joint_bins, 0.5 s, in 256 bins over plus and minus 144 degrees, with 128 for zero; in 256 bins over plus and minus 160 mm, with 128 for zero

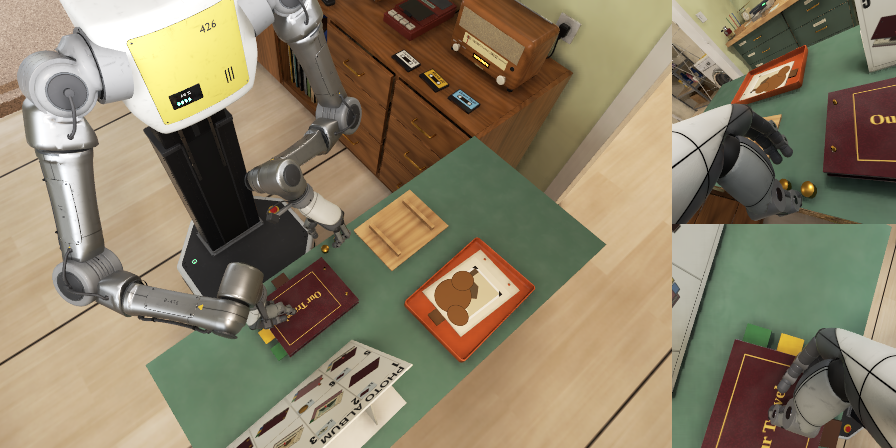R joints 22 30 -30 98 -138 94 -33, 519 -111 52, 24 67 -70, -23 -67 -71, 8, tips 16 32 134, 17 65 134, 6 47 80, -11 44 71. L joints 14 18 -65 119 -18 -115 96, 423 87 78, 1 -1 -100, -82 -58 0, 41, tips 14 -22 134, 26 -79 135, 7 -80 136, -11 -44 71. Torso joints 847. Base. Camera 851 -241 1108, -38 32 -87, 63 78 1

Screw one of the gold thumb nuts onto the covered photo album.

128 128 128 128 128 128 128 36 128 128 128 127 131 129 128 128 128 128 128 128 123 125 132 124 123 132 125 101 128 128 128 128 128 128 128 128 128 128 128 128 127 128 128 128
